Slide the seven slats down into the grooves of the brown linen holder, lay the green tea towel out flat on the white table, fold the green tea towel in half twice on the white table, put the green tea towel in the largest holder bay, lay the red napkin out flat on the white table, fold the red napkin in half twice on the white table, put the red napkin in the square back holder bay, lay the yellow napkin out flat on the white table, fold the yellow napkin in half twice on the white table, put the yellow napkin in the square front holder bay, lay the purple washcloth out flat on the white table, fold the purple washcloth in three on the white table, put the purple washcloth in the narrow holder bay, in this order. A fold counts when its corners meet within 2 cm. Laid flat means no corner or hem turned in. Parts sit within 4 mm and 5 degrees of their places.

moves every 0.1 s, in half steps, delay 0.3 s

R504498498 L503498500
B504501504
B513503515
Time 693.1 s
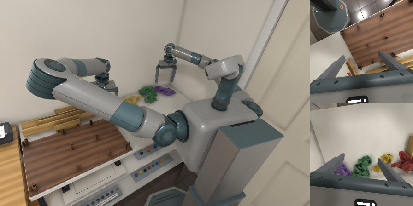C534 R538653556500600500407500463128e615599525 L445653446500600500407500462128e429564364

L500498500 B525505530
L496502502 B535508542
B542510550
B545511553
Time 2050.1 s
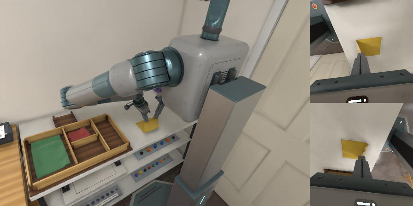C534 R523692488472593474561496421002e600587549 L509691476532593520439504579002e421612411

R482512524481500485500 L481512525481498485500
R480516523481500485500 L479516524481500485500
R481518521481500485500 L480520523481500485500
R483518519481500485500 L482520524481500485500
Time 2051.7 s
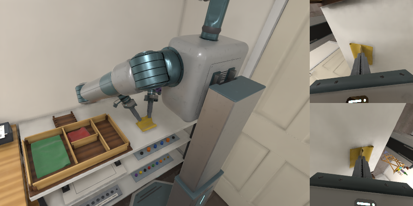C534 R513705502499580440552449432002e580597544 L498704490558580485448551568002e432615427

hold
R501498498498500499500
hold
R501500498 L501498498500500497500
R501502498498500499500 L501500498498500496500
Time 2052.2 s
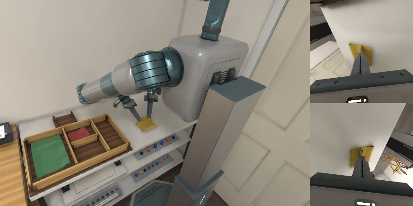C534 R513705502499579439552448432002e579597544 L497705491558580484448552568002e433615428

R500504500495500496500 L500504500495500496500
R500508500492500494500 L500508500494500495500
R499510502490500493500 L499512502489500494500
R499512502490500493500 L499514502489500492500
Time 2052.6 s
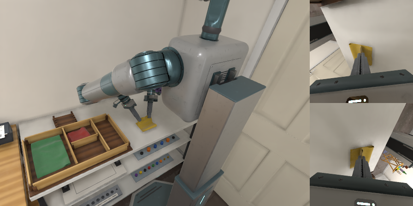C534 R513706502500579438552447433002e579598543 L498705491560579484448553567002e434615428

R499512502490500493500 L500512500490500493500
R501512498492500494500 L498512499492500494500
R500510497492500494500 L498512499494500495500
R498510499494500495500e472516484 L500510497494500495500
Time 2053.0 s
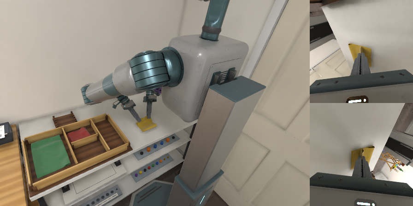C534 R512707503503576435550442435002e576601541 L497707491562576480450558565002e437617431

R500508500495500496500 L501508498495500496500
R501508498498500496500 L501506498494500498500
R501504498
R501502498498500499500
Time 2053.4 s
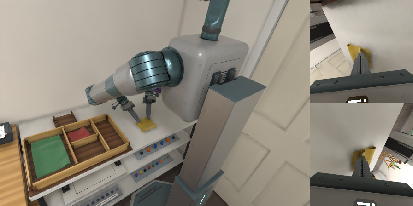C534 R512710503505572431548437438002e573605538 L497709492565572477452562562002e442619433

L500500497500500500500
L500498497
hold
hold
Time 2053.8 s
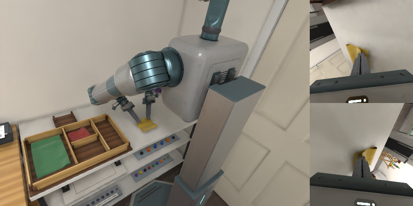C534 R512711503506571430546436439002e571606537 L497710492566571475453565560002e444620435

hold
hold
hold
R501496498
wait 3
R502498497
R504496495500500500514 L501496496500500500514
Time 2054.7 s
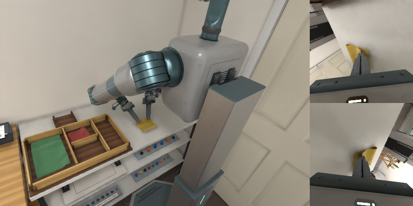C534 R512711503506571429547435439002e571606537 L497710492566571475453564560002e444620435

R505496494500500500507 L502496494500500500507
R505494494500500500512 L503494492500500500507
R504494491 L504494491
R504492491502500501504 L504492491502500501504e493494500
R505492494 L503492492e493492500
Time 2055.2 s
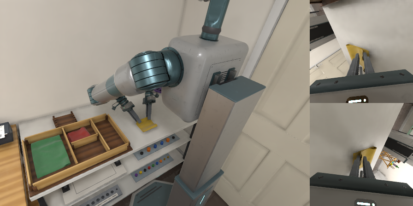C534 R513711503506571429547435440009e571606537 L497710491566571475453565560009e444620434

L501492496
R502492504 L494492498
R500492510 L489492502
R497490518 L482490507
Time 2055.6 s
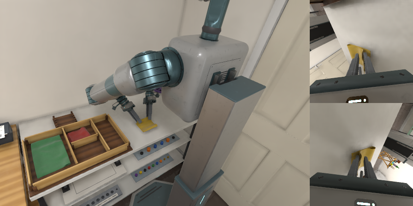C534 R513710502506571430547436439019e573605538 L498709490565572476453564561018e442619433

R494490521500500500504 L480490510500500500505
R495490524 L479490511
R495490524500500500497 L477490510500500500496
R495490524 L477488510
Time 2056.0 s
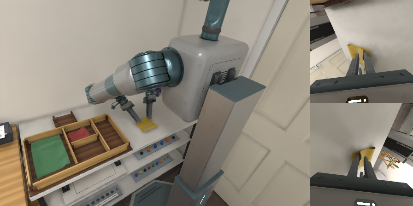C534 R513709504506571430547436439019e573604539 L496708491566571475453564561019e441618434

R496486522 L477486510
R496480522 L478480509
R499474522503500500497 L480474507502500501500
R501472518509498502500 L480472503505500506500
